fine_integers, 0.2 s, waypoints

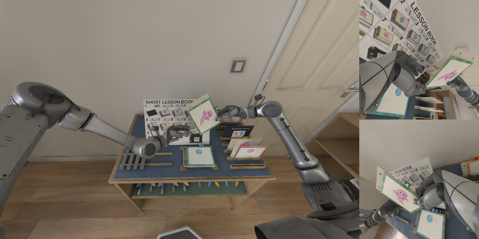R 560 -307 1056, -10 92 -37, 96 -1 -28, 0, tips 17 42 134, 25 58 136, 6 58 135, -11 56 131. L 545 -150 1009, -7 -100 -6, -92 4 38, 37, tips 14 -24 134, 26 -77 135, 7 -77 136, -11 -43 71. Base. Head -12 41. Camera 138 -19 1467, 73 -15 -67, -20 -98 0
55995,-30718,105570,-15705,-12801,-7492,0,1717,4217,13405,2480,5820,13565,633,5760,13493,-1130,5558,13072,54467,-14974,100865,13836,-9959,8453,3657,1426,-2434,13411,2598,-7723,13518,664,-7698,13551,-1083,-4348,7124,0,0,0,-2052,7238

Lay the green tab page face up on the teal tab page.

55950,-30622,105525,-15606,-12689,-7516,53,1517,6618,12405,2202,4256,12882,599,5361,13286,-1087,5162,12977,54389,-15562,100861,13845,-9926,8471,3688,1385,-2399,13412,2596,-7727,13516,661,-7660,13546,-1086,-4306,7061,-4,-4,4,-2053,7238
